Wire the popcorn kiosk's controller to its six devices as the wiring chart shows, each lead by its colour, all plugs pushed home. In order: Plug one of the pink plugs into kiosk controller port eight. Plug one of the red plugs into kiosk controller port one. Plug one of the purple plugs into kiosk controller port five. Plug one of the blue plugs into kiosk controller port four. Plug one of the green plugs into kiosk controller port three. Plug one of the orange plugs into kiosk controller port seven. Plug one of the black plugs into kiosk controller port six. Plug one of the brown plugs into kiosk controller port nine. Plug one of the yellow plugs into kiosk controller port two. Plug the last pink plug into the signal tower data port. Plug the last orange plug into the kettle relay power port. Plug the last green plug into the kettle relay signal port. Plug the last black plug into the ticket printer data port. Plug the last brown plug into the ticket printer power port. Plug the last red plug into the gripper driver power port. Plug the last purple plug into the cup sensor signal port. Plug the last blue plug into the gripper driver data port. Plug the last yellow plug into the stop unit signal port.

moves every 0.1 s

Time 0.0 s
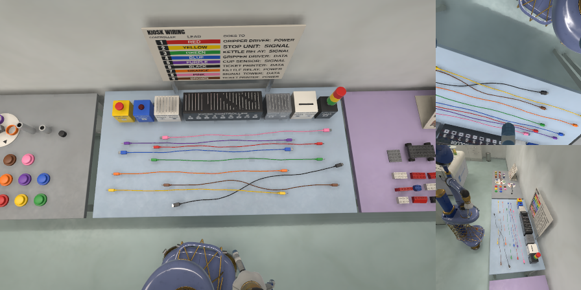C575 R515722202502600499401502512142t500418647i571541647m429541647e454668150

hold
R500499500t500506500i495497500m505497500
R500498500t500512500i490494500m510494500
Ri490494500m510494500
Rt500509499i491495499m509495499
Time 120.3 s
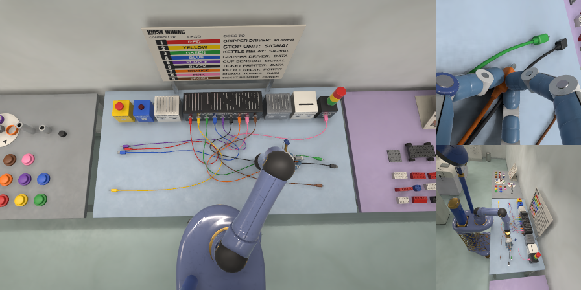C575 R593809316579559516546460421005t500487644i505503640m491509644e540694287

hold
Rt500509496i494497497m511490493
hold
R501498500
R501494500
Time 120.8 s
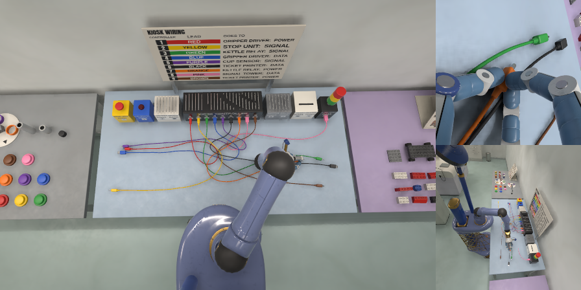C575 R593809316579559516546460421005t500487644i504503641m492509644e540693286

R500489499t500507497i497498498m509490494
R500486499t500506498i499500500m507492496
R500490500
Ri499500500
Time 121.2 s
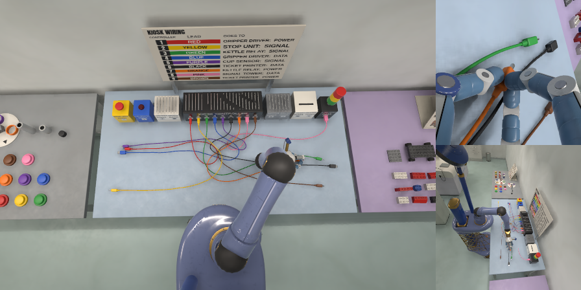C575 R593805315579559516546460421005t500486645i504502641m492509644e539689284

hold
hold
R498484500501496500500t500508496i497498498m508491494
R494469502501490499500t500510495i494497496m511489492
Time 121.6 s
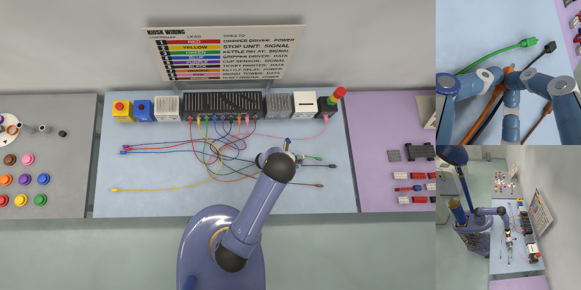C575 R593804316579559517547460421005t500486645i504502641m492509645e538687283

R488469509501483498500
R484478517501478498500t500513494i492496495m514488490
R482485521501475498500t500515492i490495493m516487488
R480488521502474498500t500516491i488494492m518485486
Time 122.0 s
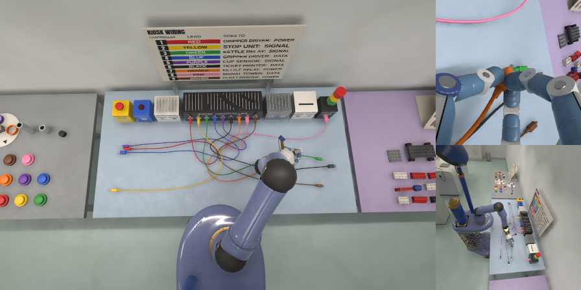C575 R586791323571556542568459439003t500487645i503502640m493509644e536677277

R479491522502474498500
R480494523502474498500
R481497523503474498500i489494492
R481501522503474498500
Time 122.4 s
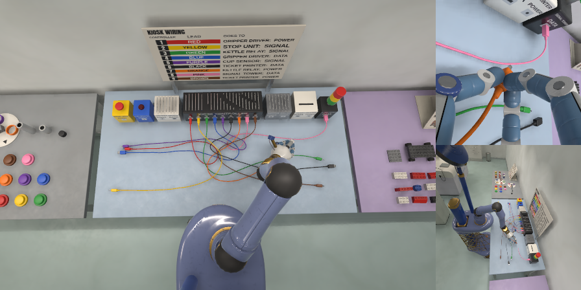C575 R576788333552552567585458467002t500487645i503501640m493509644e539676273

R481505523503473499500
R481508524504473500500
R481510524504473500500
R482512524504474500500
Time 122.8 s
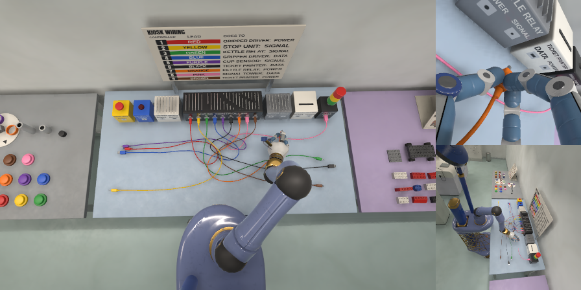C575 R568790343528549583590458495002t500487645i503501640m493509644e548681273

R483516526503476500500
R486518527503480500500t500516491i490495492m516484486
R491516526502488500500
R497512523
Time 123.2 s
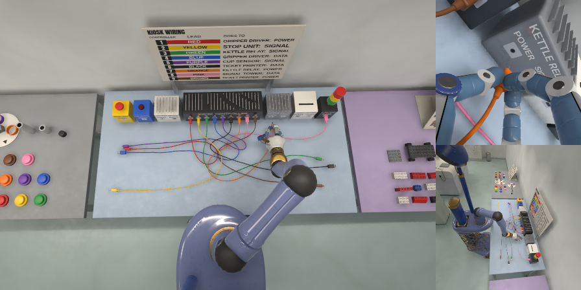C575 R559797355500545589587457522002t500487645i503501640m494509644e554691276

R499507514
hold
Rt500514492i493496495m512484489
R500500500500499500500t500510494i497499498m508486492
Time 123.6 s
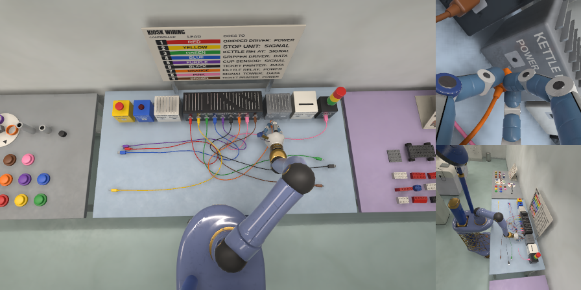C575 R559799359499545589587457523002t500487645i503501640m494509644e554694277

hold
Rt500511494
R500500500501500501500
R501501500506500501500
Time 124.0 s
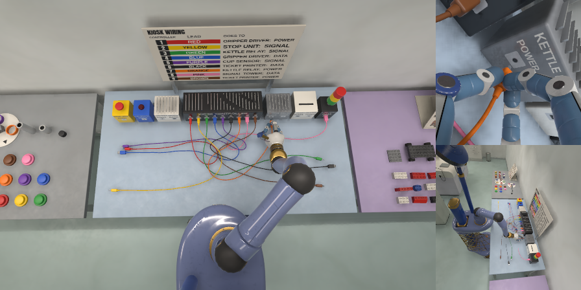C575 R559799359498544590587457523003t500486645i503501640m493509644e555694277

R502502501511499501500
R501501503509499501500t500512493i496499497m509486491
R500501505i496499498
R500500506t500511494i497499499m508486492
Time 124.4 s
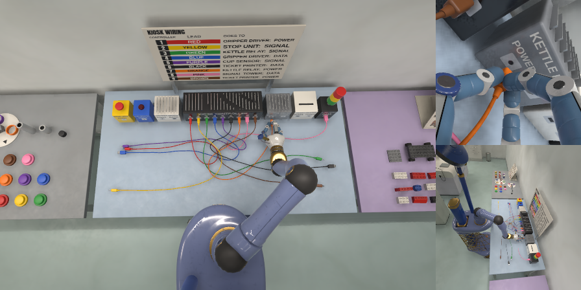C575 R559799360497535594588456519003t500486645i503501640m493509644e558700277

R500500507
R500500506
R500499506
R500499505t500513493i495498497m510485490
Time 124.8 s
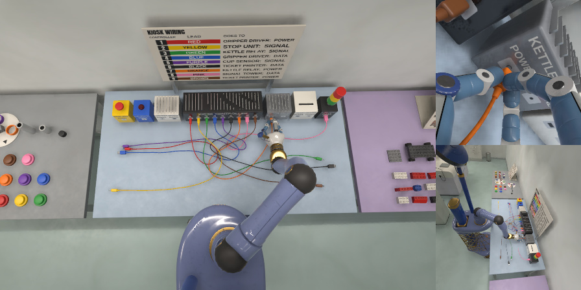C575 R559799363497534594588456519003t500486645i503501640m493508644e558701278

R500500504t500515492i493497495m513483488
Rt500517491i491496494m515482487
hold
Rt500519489i490495492m516481485
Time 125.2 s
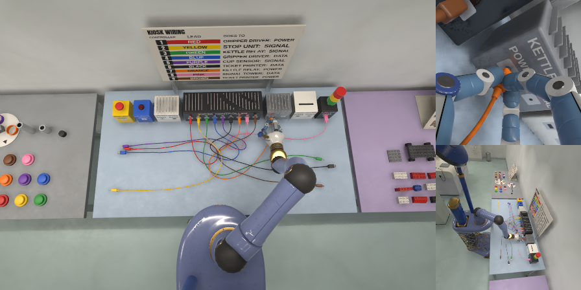C575 R559799363497534594588456519002t500486645i502501640m493508644e558701278

R500501505i488494492m517481484
R500501508t500520488i488494491m518480483
R499501510
R499501512
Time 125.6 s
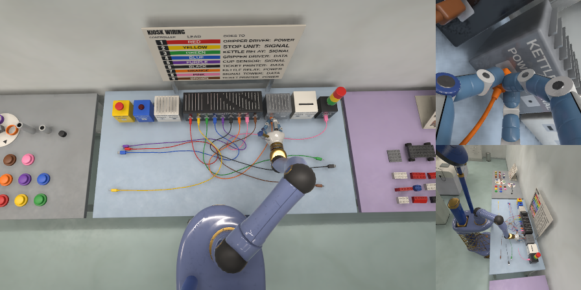C575 R559799364497534594588456519002t500487644i502501640m493508644e557701279

hold
R500502508t500518490i487493490m520484483
hold
hold
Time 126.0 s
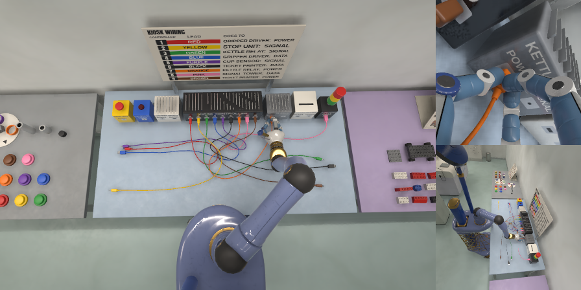C575 R559799365497534594588456519001t500487644i502501639m493509643e557701279

R500502505t500510495i493496495m511491493
R500503501t500499501i500500501m498498501
R500503500i501501501m497499501
R501502500t500498500i502501500m496499500
